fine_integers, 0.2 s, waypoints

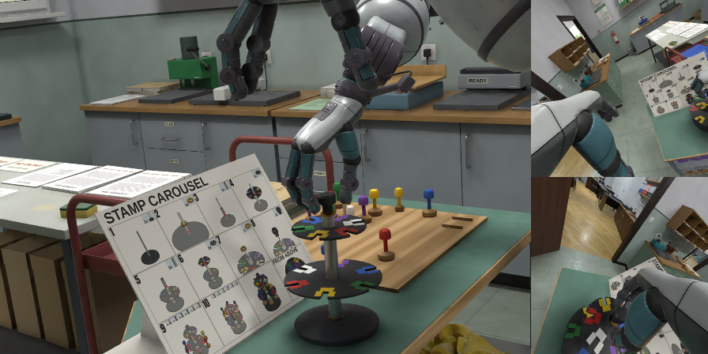R 612 240 239, 0 -1 -100, 72 70 -1, 43, tips 21 26 153, 33 90 155, 9 90 154. L 511 604 489, 0 0 -100, -100 0 0, 119, tips 21 14 152, 30 -130 154, 6 -130 154. Base. Camera 241 1377 590, 38 -89 -25, -93 -37 -10
61184,24016,23851,12219,28848,-184,4336,2127,2637,15327,3334,8990,15454,878,9037,15425,51107,60419,48872,22189,-22210,-12,11900,2140,1352,15194,2993,-12959,15360,577,-13010,15448,0,0,0

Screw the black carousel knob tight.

61370,24089,24051,7450,30547,19,4315,2141,2653,15329,3425,8997,15453,878,9067,15421,51067,60426,48926,22217,-22218,9,11900,2139,1349,15194,2993,-12957,15361,577,-13009,15449,-12,-22,-7
